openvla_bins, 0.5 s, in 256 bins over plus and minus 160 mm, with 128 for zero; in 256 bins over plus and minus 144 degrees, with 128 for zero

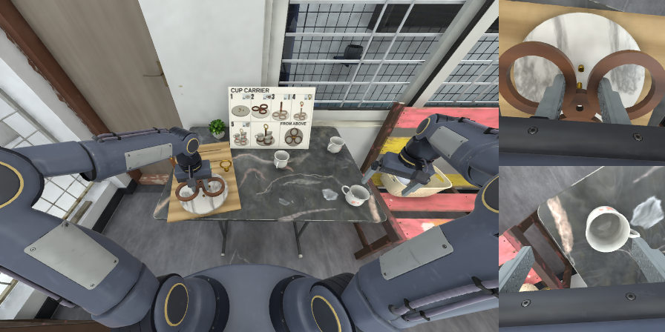R 454 66 558, 0 67 74, -91 -31 28, 110. L -184 81 625, 0 67 74, -98 15 -13, 36. Base. Head 0 48. Camera 897, 0 -67 -75

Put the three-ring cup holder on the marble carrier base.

128 128 128 128 128 128 255 128 138 142 128 128 129 62 128 128 128 128 128
